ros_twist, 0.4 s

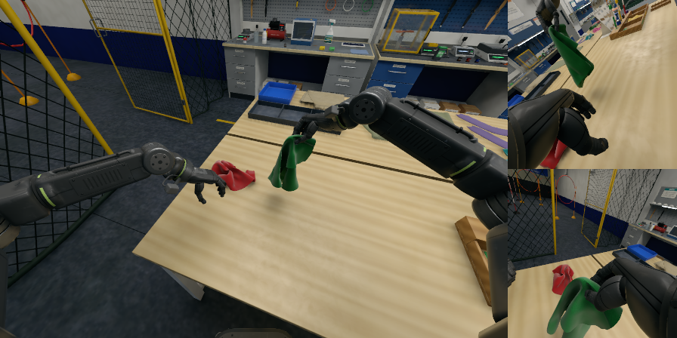R 580 -128 303, -13 46 -88, 95 31 3, 0, tips 14 39 101, 17 51 105, 3 48 105, -11 44 102, -24 45 92. L 479 127 167, -15 -9 -98, -49 87 0, 44, tips 12 -11 104, 17 -68 105, 4 -67 105, -11 -68 102, -23 -69 92. Base. Head 0 45. Camera 136 0 636, 70 0 -71, 0 -100 0

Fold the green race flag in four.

right_twist: {linear: {x: -0.059, y: 0.091, z: 0.116}, angular: {x: 0.38, y: 0.12, z: -0.30}}
right_gripper: {position: 0.000}
right_thumb: {thumb_x: 0.000, thumb_y: 0.000, thumb_z: 0.000}
right_index: {index_x: 0.000, index_y: 0.000, index_z: 0.000}
right_middle: {middle_x: 0.000, middle_y: 0.000, middle_z: 0.000}
right_ring: {ring_x: 0.000, ring_y: 0.000, ring_z: 0.000}
right_little: {little_x: 0.000, little_y: 0.000, little_z: 0.000}
left_twist: {linear: {x: 0.000, y: 0.000, z: 0.000}, angular: {x: 0.00, y: 0.00, z: 0.00}}
left_gripper: {position: 0.044}
left_thumb: {thumb_x: 0.000, thumb_y: 0.000, thumb_z: 0.000}
left_index: {index_x: 0.000, index_y: 0.000, index_z: 0.000}
left_middle: {middle_x: 0.000, middle_y: 0.000, middle_z: 0.000}
left_ring: {ring_x: 0.000, ring_y: 0.000, ring_z: 0.000}
left_little: {little_x: 0.000, little_y: 0.000, little_z: 0.000}
cmd_vel: {linear: {x: 0.000, y: 0.000}, angular: {z: 0.000}}
head: {pan: 0.00, tilt: 0.00}
